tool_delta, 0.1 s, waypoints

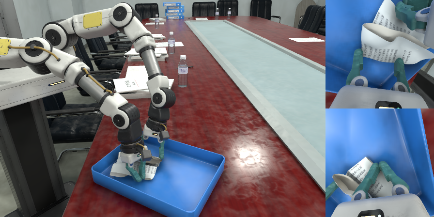R -80 516 588, 16 97 -19, -66 -4 -75, 0. L -55 505 693, -27 93 -24, -96 -28 -1, 72. Camera 535, -1 44 90, 100 2 0

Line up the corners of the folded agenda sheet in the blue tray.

R499500502500500500501 L499500507515499503501
